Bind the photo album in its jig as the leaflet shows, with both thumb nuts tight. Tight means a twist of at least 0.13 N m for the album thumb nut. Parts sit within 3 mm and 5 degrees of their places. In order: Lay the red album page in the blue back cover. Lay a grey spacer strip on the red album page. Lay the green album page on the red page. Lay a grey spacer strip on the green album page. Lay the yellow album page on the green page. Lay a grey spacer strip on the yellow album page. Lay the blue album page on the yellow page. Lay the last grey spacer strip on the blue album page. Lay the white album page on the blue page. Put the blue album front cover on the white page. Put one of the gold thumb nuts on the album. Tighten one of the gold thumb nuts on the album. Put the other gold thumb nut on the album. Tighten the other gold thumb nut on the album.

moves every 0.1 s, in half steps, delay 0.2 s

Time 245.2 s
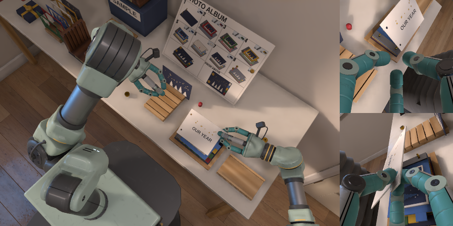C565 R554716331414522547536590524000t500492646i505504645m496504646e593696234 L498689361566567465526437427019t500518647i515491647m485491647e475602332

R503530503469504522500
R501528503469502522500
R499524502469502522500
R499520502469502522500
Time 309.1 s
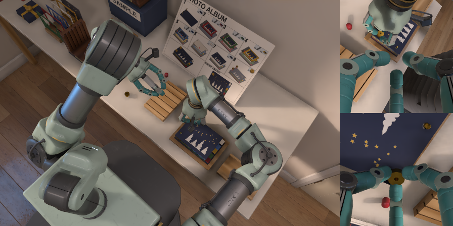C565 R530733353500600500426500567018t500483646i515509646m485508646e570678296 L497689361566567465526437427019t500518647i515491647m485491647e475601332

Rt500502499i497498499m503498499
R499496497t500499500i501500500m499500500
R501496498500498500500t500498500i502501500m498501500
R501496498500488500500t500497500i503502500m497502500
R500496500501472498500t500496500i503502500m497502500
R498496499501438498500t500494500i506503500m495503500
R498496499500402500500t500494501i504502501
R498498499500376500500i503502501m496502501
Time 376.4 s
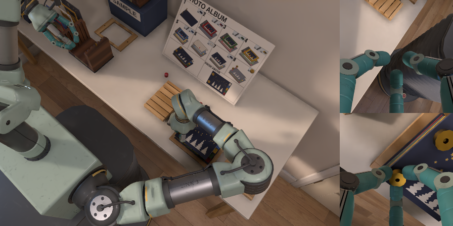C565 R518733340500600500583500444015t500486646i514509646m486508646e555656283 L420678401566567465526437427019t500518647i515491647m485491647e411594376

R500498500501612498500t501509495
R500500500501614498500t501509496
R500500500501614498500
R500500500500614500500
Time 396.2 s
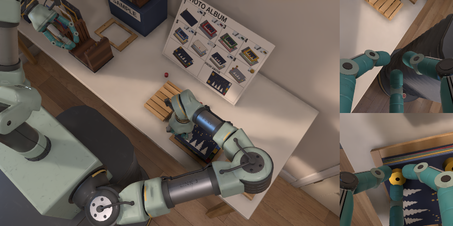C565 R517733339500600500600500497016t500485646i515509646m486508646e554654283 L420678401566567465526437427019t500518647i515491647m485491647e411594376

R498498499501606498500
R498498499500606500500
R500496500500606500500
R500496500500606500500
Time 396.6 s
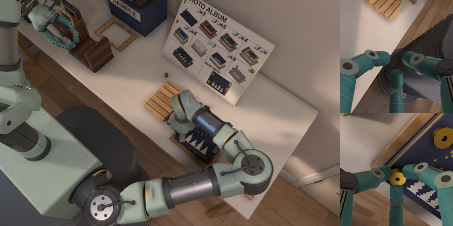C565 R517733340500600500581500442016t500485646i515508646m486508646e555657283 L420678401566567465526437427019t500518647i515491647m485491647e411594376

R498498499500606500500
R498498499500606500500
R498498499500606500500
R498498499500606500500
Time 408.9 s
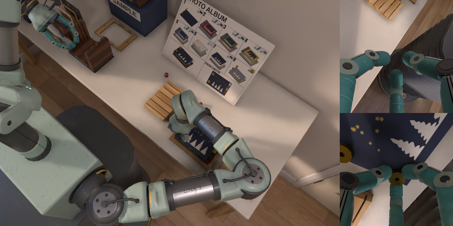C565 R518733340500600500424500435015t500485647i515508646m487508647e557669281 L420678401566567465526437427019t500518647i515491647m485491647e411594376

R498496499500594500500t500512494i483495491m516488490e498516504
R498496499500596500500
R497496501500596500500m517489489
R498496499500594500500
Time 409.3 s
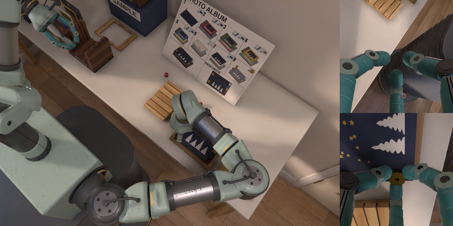C565 R518733340500600500402500482015t500485647i514509646m486507647e557672281 L420678401566567465526437427019t500518647i515491647m485491647e411594376

R498496499500594500500
R498496499500594500500
R498496499500594500500t500510495i486495493m514491491
R498496499500590500500t500509495i488496494m513492492
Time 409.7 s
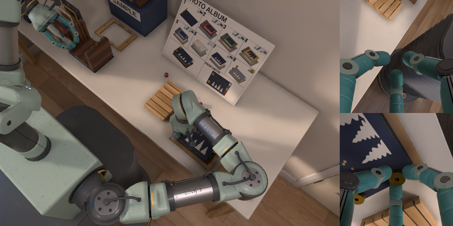C565 R518733340500600500406500535015t500485647i514509646m486507647e557676281 L420678401566567465526437427019t500518647i515491647m485491647e411594376

R498496499500566500500
Rt500508496i489497495m513492493
hold
hold
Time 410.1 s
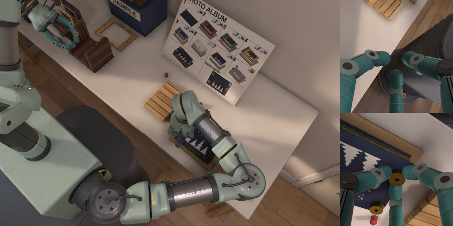C565 R518733339500600500431500573016t500485646i514509646m486507647e556679281 L420678401566567465526437427019t500518647i515491647m485491647e411594376

hold
Rt500506497i492497496m510494495
Rt500502499i497499499m503498499
Rt500499500i501500500m499500500
Rt500498500i502501500m498501500
Rt500497500i503502500m497502500
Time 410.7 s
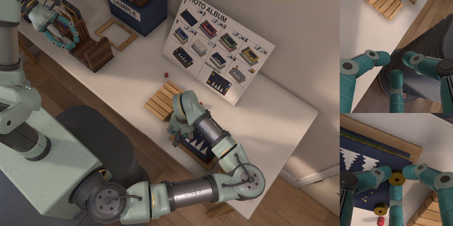C565 R518733340500600500433500575017t500484646i515509646m485508647e556679281 L420678401566567465526437427019t500518647i515491647m485491647e411594376

Rt500496500i503503500m496502500
Rt500493500i506504500m493504500
Ri504502500
Rt500496500i503501500m496503499
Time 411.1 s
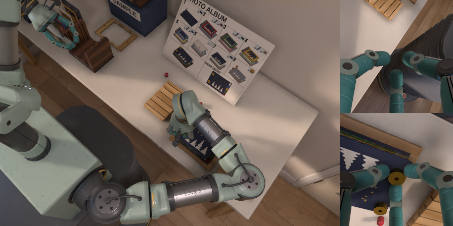C565 R518733340500600500433500575025t500480647i518511646m482509647e556679281 L420678401566567465526437427019t500518647i515491647m485491647e411594376

hold
R498498499500498500500
R498498499500486500500
R498498499500470500500
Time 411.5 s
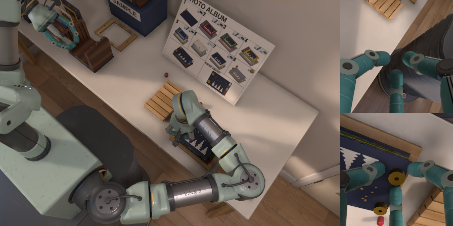C565 R518733340500600500433500575035t500475647i522513646m477513646e556679281 L420678401566567465526437427019t500518647i515491647m485491647e411594376

R498498499500434500500
R498496499501402498500m501500500
R498496499501380498500
R498496499500370500500
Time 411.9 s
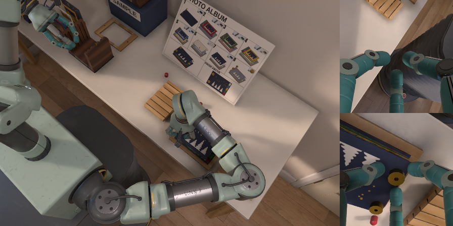C565 R518733340500600500419500559035t500475647i522513646m477513646e556677281 L420678401566567465526437427019t500518647i515491647m485491647e411594376

R497498501500368500500
R497498501500366500500
R496498498500366500500
R496498498500364500500
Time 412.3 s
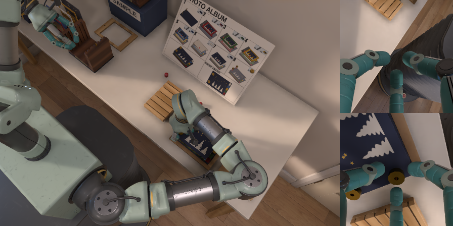C565 R518733340500600500400500491034t500475647i522513646m478513646e557672282 L420678401566567465526437427019t500518647i515491647m485491647e411594376

R496496498500366500500
R496498498500366500500e498464506
R497498497500366500500
R497498497500364500500
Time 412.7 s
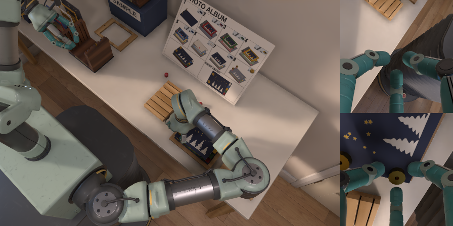C565 R518733340500600500434500425034t500475647i522513646m478513646e556667282 L420678401566567465526437427019t500518647i515491647m485491647e411594376

R497498497500364500500
R499496497500366500500
R499496497500366500500
R499496497500366500500
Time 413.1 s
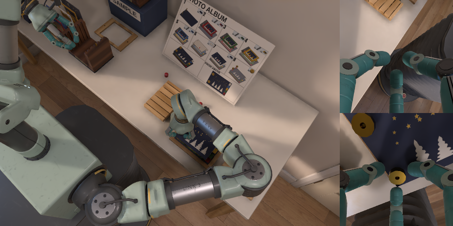C565 R517733340500600500504500400034t500475647i522513646m478513646e556661283 L420678401566567465526437427019t500518647i515491647m485491647e412593377

R499498497500366500500
R500498496500366500500
R499498497500366500500
R499498497500366500500
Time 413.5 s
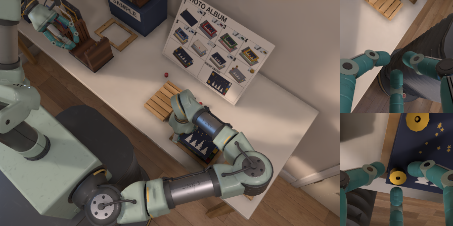C565 R517733340500600500571500429034t500475647i522513646m478513646e555657283 L420678401566567465526437427019t500518647i515491647m485491647e412593377

R499498497500366500500
R502498496500366500500
R501496498500364500500
R501496498500364500500
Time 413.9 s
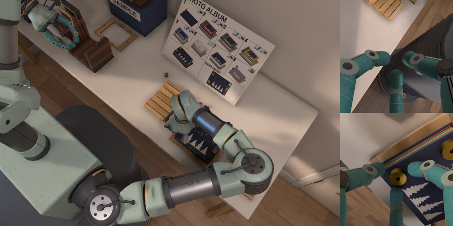C565 R517733339500600500600500497034t500475647i522513646m478513646e554653283 L420678401566567465526437427019t500518647i515491647m485491647e412593377

R500496500500364500500
R501498498500366500500
R500498500500366500500e490474509
R500498500500374500500
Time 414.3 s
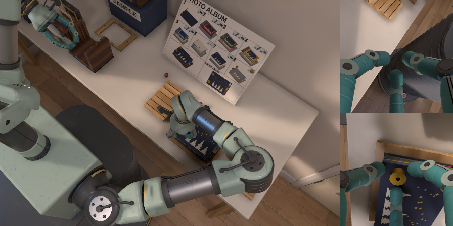C565 R518733339500600500575500566034t500475647i522513646m478513646e553649284 L420678401566567465526437427019t500518647i515491647m485491647e412593377

R500498500500408500500
R499498497500448500500
hold
hold
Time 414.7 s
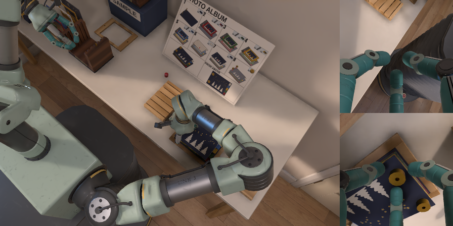C565 R518733339500600500520500598034t500475647i522513646m478513646e552646285 L420678401566567465526437427019t500518647i515491647m485491647e411594376

hold
hold
Rt500505500i496498500m504498500
hold
Rt500505500i496498500m504498500
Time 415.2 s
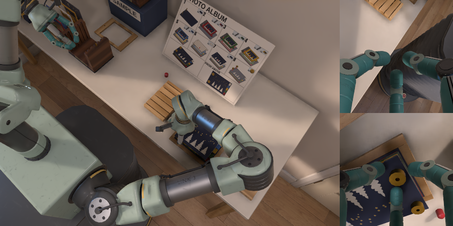C565 R518733339500600500515500599034t500475647i522513646m478513646e552646284 L420678401566567465526437427019t500518647i515491647m485491647e411594376

Rt500505500i496498500m504498500
Rt500505500i496498500m504498500
Rt500505500i496498500m504498500
Rt500505500i500499500m504497500
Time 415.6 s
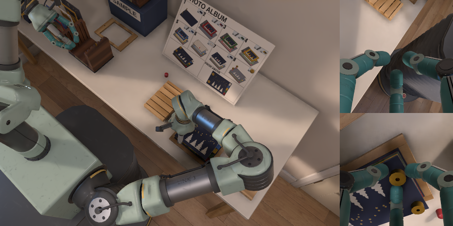C565 R518733339500600500515500599023t500481647i517510646m483510646e552646284 L420678401566567465526437427019t500518647i515491647m485491647e411594376

Rt500503500m504497500
Rt500506497i491495496m508495496
Rt500512494i483490491m515491491
R498498499
Rt500513493i482491490m516491490
hold
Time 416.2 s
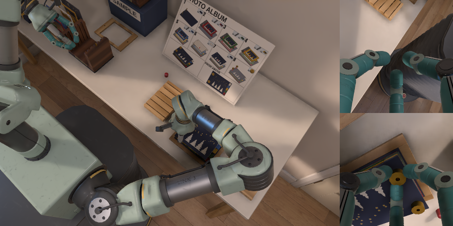C565 R518733339500600500515500599015t500486646i515508646m486508646e552646285 L420678401566567465526437427019t500518647i515491647m485491647e411594376

hold
R500496500500514500500
R500496500500528500500
R498496499500552500500
R499496497500568500500
R497496497500578500500
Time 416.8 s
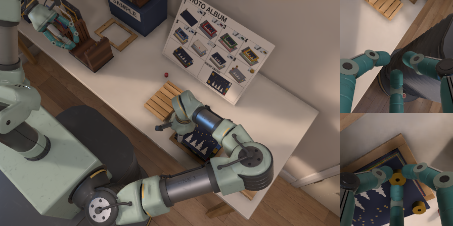C565 R518733339500600500524500597015t500486646i515508646m486509646e552647284 L420678401566567465526437427019t500518647i515491647m485491647e411594376

R497498497500580500500
R496498498500582500500t500512494i482493491m515489490
R496496498500582500500
R498496499500582500500
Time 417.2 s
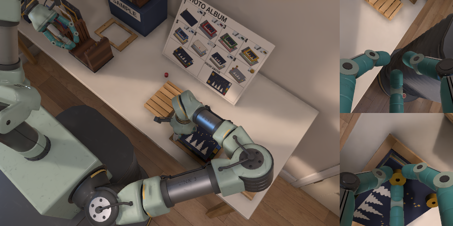C565 R518733339500600500562500579015t500486646i515508646m486509646e553649284 L420678401566567465526437427019t500518647i515491647m485491647e411594376

R498496499500580500500
R498498499500582500500
R498496499500582500500
R496496498500582500500
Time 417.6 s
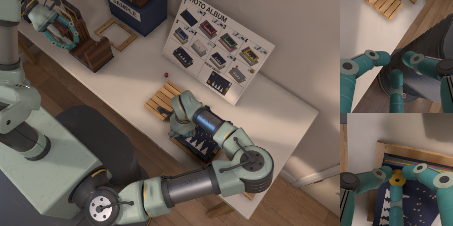C565 R518733339500600500590500543015t500486646i514509646m485508646e554651283 L420678401566567465526437427019t500518647i515491647m485491647e411594376

R497496497500582500500i484492491m517491490
R496496498500580500500
R496496498500580500500e501510503
R496496498500580500500t500513493i482492490m518489489
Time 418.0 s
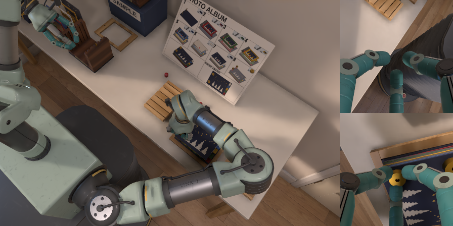C565 R518733339500600500600500499015t500486646i514508646m486508646e555654283 L420678401566567465526437427019t500518647i515491647m485491647e411594376

R496496498500582500500t500514492i480491488m520488487
R496496498500582500500t500516491i477490486m522487485
R496496498500582500500t500517490i476489485m523486484
R496496498500582500500
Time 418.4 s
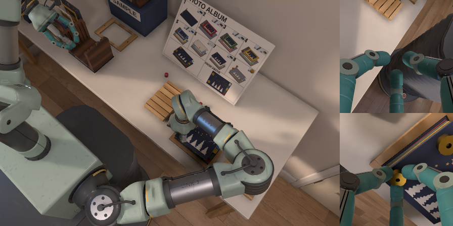C565 R518733340500600500589500455015t500487646i514508646m486509646e555656283 L420678401566567465526437427019t500518647i515491647m485491647e411594376

R496496498500582500500t500516491
R496496498500582500500
R496496498500582500500
R496496498500580500500
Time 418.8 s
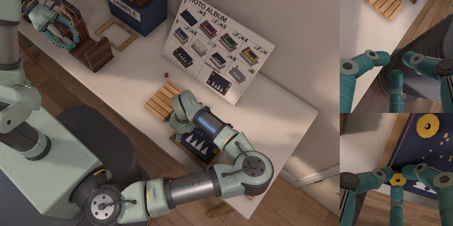C565 R518733340500600500560500420014t500487646i514508646m486509646e555659283 L420678401566567465526437427019t500518647i515491647m485491647e411593376

R496496498500580500500
R496496498500580500500
R496496498500582500500
R496496498500582500500
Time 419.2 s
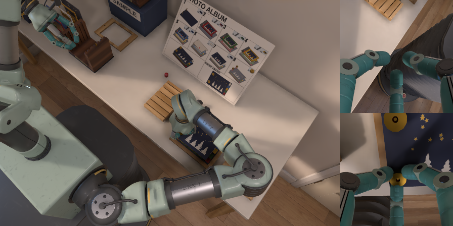C565 R518733340500600500519500402014t500487646i514508646m486509646e556662282 L420678401566567465526437427019t500518647i515491647m485491647e411593376

R496496498499582502500
R496496498499582502500i476491485e503512499
R496496498500582500500
R496496498500582500500
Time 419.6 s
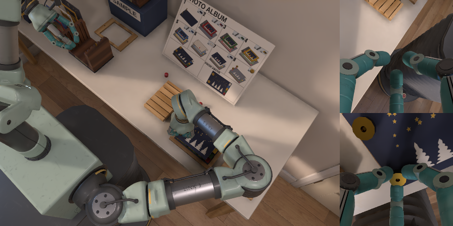C565 R518733340500600500473500404014t500487646i514508646m486509646e556665282 L421678401566567465526437427019t500518647i515491647m485491647e411593376

R496496498500580500500
R496496498500580500500
R496496500500580500500
R496496500500582500500
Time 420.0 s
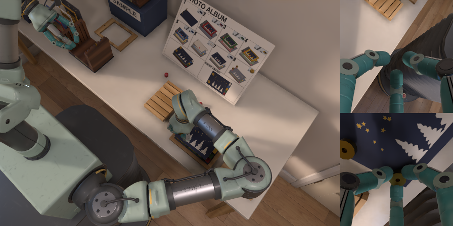C565 R518733340500600500433500426014t500487646i514508646m486508646e556667282 L421678401566567465526437427019t500518647i515491647m485491647e412593377

R497496501500582500500
R497496501500582500500
R496496500500580500500
R496496500500580500500
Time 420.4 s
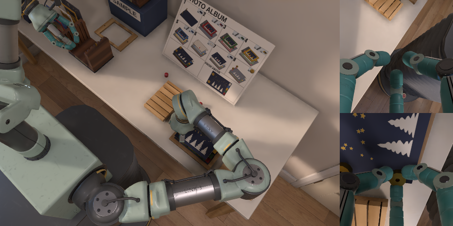C565 R518734340500600500407500463014t500487646i514508646m486508646e557670281 L421678401566567465526437427019t500518647i515491647m485491647e412593377

R497496501500580500500
R497494501500582500500
R497494501500582500500
R497494501503582499500
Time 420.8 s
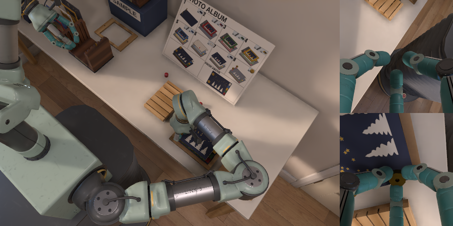C565 R518734340500600500400500508014t500486646i514508646m486508646e557674281 L421678401566567465526437427019t500518647i515491647m485491647e412593377

R497496501503582499500
R497496501501582498500
R497496501500576500500
R497496501500556500500
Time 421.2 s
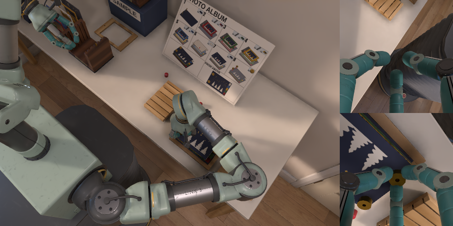C565 R518733339500600500414500551014t500486646i514508646m486508646e556677281 L420678401566567465526437427019t500518647i515491647m485491647e412593377

Ri476492486m523486484
hold
hold
R498498499
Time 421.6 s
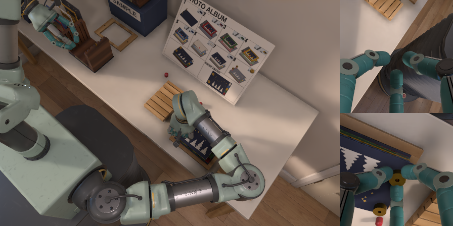C565 R518733339500600500433500574014t500487646i514507646m486509646e556679281 L420678401566567465526437427019t500518647i515491647m485491647e412593377

hold
Ri475493486
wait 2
R498496499500504500500
R498496499500508500500
R498496499500512500500
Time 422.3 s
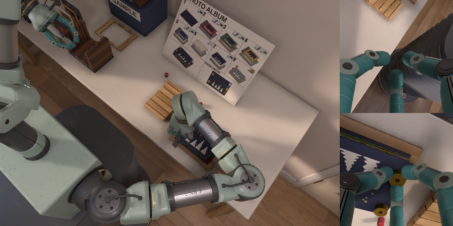C565 R518734339500600500433500574014t500487646i514508646m486509646e556680281 L420678401566567465526437427019t500518647i515491647m485491647e412593377

R498496499500514500500
R498496499500516500500
R498496499500516500500
R498496499500516500500i475494486m523485484
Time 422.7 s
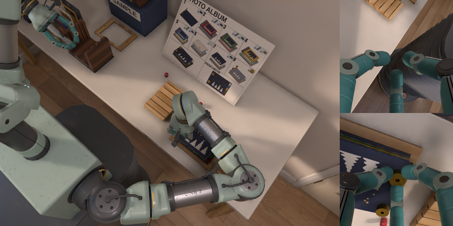C565 R518734339500600500438500578014t500487646i514508646m486509646e556680281 L420678401566567465526437427019t500518647i515491647m485491647e412593377

R498498499500514500500
R498498499500514500500
R498496499500514500500
R498496499500514500500
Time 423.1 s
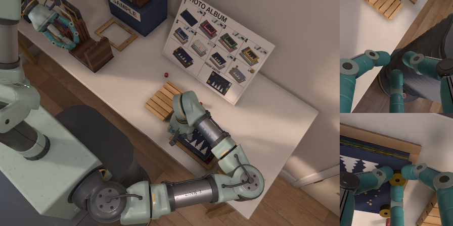C565 R518734339500600500445500583014t500487646i514508646m486509646e556681281 L420678401566567465526437427019t500518647i515491647m485491647e412593377

R498496499500516500500
R498496499500516500500
R498496499501516498500
R498496499501514498500
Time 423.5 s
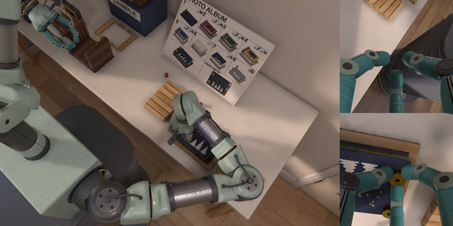C565 R518734339499600500451500587014t500487646i514508646m486509646e556682281 L420678401566567465526437427019t500518647i515491647m485491647e412593377

R498496499500514500500t500516491i475495486m522484483
R498496499500514500500
R498496499500516500500
R498496499500516500500
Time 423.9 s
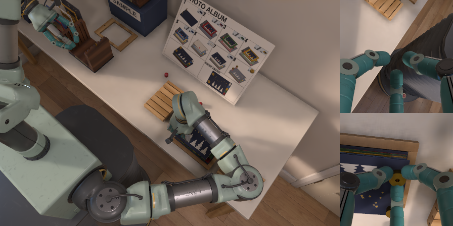C565 R518734339500600500458500591015t500487646i514508646m486509646e556682281 L420678401566567465526437427019t500518647i515491647m485491647e412593377

R498496499500514500500
R498496499500512500500
hold
R498496499500508500500
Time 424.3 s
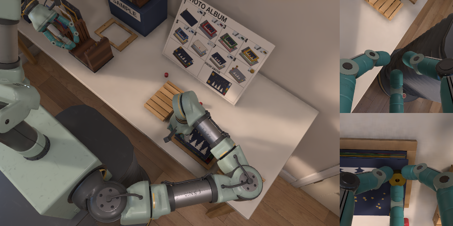C565 R518734339500600500465500594015t500487646i514508646m486509646e556683281 L420678401566567465526437427019t500518647i515491647m485491647e412593377

hold
R498496499500506500500
R499496497500506500500
R499496497501506498500
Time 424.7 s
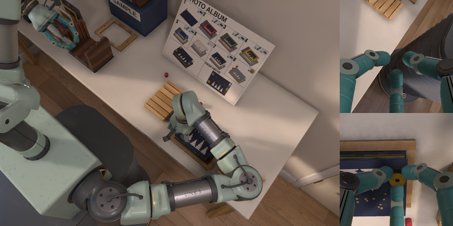C565 R518734339500600500469500595015t500487646i514508646m486509646e556683281 L420678401566567465526437427019t500518647i515491647m485491647e412593377

R499496497501506498500
R496496498500506500500
R496496498500506500500i474495486m522482483
R498496499500506500500
